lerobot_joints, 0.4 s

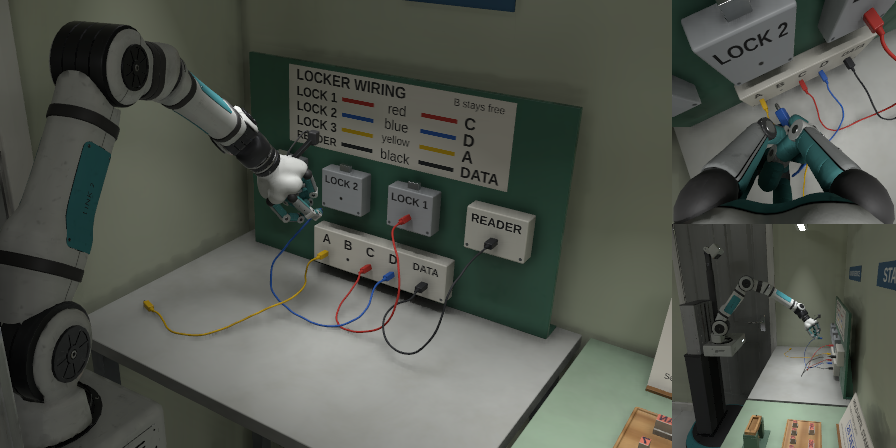R joints -13 28 95 130 -33 44, 755 57 192, 59 -29 -75, -80 -20 -56, 15, tips 0 20 122, -21 6 83, 11 7 142, -11 8 142, 11 14 100. Torso joints 613. Base. Camera -394 -711 788, 77 48 -41, 53 -85 1
{"j1.pos": -13.2, "j2.pos": 28.1, "j3.pos": 95.4, "j4.pos": 129.7, "j5.pos": -32.5, "j6.pos": 44.5, "grip.pos": 10, "thumb_x.pos": 0.0, "thumb_y.pos": 19.8, "thumb_z.pos": 121.6, "index_x.pos": -20.9, "index_y.pos": 6.0, "index_z.pos": 82.9, "middle_x.pos": 11.1, "middle_y.pos": 7.2, "middle_z.pos": 141.8, "ring_x.pos": -11.2, "ring_y.pos": 8.1, "ring_z.pos": 141.9, "little_x.pos": 11.3, "little_y.pos": 13.6, "little_z.pos": 100.3, "t1.pos": 612.7, "forward.pos": 0.0, "left.pos": 0.0, "turn_left.pos": 0.0}

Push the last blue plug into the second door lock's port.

{"j1.pos": -11.8, "j2.pos": 34.4, "j3.pos": 84.0, "j4.pos": 136.0, "j5.pos": -36.9, "j6.pos": 38.0, "grip.pos": 0, "thumb_x.pos": 0.0, "thumb_y.pos": 26.9, "thumb_z.pos": 109.6, "index_x.pos": -19.6, "index_y.pos": 6.4, "index_z.pos": 91.8, "middle_x.pos": -2.1, "middle_y.pos": 4.6, "middle_z.pos": 135.7, "ring_x.pos": 2.1, "ring_y.pos": 5.3, "ring_z.pos": 136.0, "little_x.pos": 17.2, "little_y.pos": 9.3, "little_z.pos": 95.1, "t1.pos": 612.7, "forward.pos": 0.0, "left.pos": 0.0, "turn_left.pos": 0.0}
